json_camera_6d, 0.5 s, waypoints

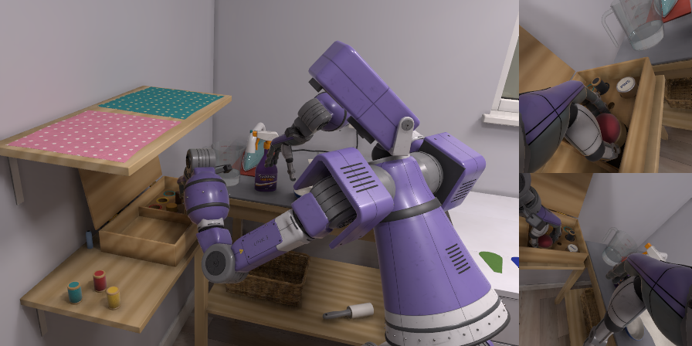R 62 -9 1275, -6 92 40, -58 -35 73, 96, tips 15 -12 123, 21 106 124, 4 106 125, -13 107 122. L -206 102 1322, -6 91 41, 47 38 -80, 44, tips 16 -16 124, 24 -75 125, 7 -75 125, -10 -43 56. Base. Camera 676, 6 -92 -40
{"right": {"position": [0.062, -0.009, 1.275], "rotation": [-0.810, 0.188, -0.556, -0.584, -0.352, 0.731], "gripper": 0.096, "thumb": [0.015, -0.012, 0.123], "index": [0.021, 0.106, 0.124], "middle": [0.004, 0.106, 0.125], "ring": [-0.013, 0.107, 0.122]}, "left": {"position": [-0.206, 0.102, 1.322], "rotation": [0.882, -0.142, 0.450, 0.468, 0.384, -0.796], "gripper": 0.044, "thumb": [0.016, -0.016, 0.124], "index": [0.024, -0.075, 0.125], "middle": [0.007, -0.075, 0.125], "ring": [-0.010, -0.043, 0.056]}, "base": [0.000, 0.000, 0.000]}

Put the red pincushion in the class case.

{"right": {"position": [0.062, -0.009, 1.275], "rotation": [-0.810, 0.188, -0.556, -0.584, -0.352, 0.731], "gripper": 0.096, "thumb": [0.015, -0.012, 0.123], "index": [0.021, 0.106, 0.124], "middle": [0.004, 0.106, 0.125], "ring": [-0.013, 0.107, 0.122]}, "left": {"position": [-0.207, 0.107, 1.326], "rotation": [0.882, -0.142, 0.450, 0.468, 0.384, -0.796], "gripper": 0.029, "thumb": [0.015, -0.028, 0.123], "index": [0.023, -0.068, 0.124], "middle": [0.007, -0.069, 0.123], "ring": [-0.010, -0.043, 0.056]}, "base": [0.000, 0.000, 0.000]}
